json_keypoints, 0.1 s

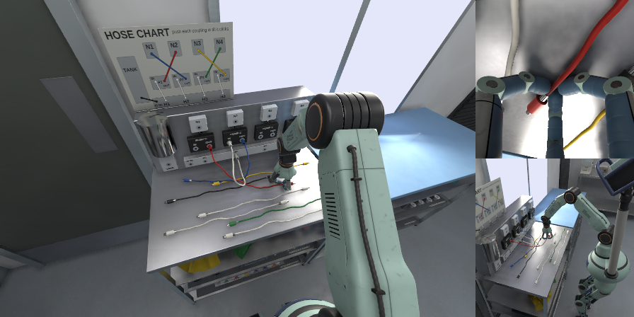R 498 -156 0, -1 -10 -99, 100 -7 0, 7, tips 0 -14 133, 11 7 132, -6 4 133. Base. Head -15 45. Camera 49 189 696, 68 -18 -71, -26 -97 0
{"arm": {"points": [499.4, -144.1, 119.3, 484.8, -155.6, 0.0, 511.5, -157.3, -0.1], "thumb": [0.0, -14.3, 132.8], "index": [11.1, 6.7, 131.8], "middle": [-5.5, 4.1, 133.3]}, "base": [0.0, 0.0, 0.000], "head": [-0.262, 0.784]}

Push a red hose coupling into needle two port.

{"arm": {"points": [498.9, -144.1, 116.2, 487.2, -155.8, -3.1, 507.2, -157.1, -3.2], "thumb": [0.0, -9.8, 130.3], "index": [6.5, 3.7, 128.8], "middle": [-0.1, 0.2, 128.3]}, "head": [-0.264, 0.784]}
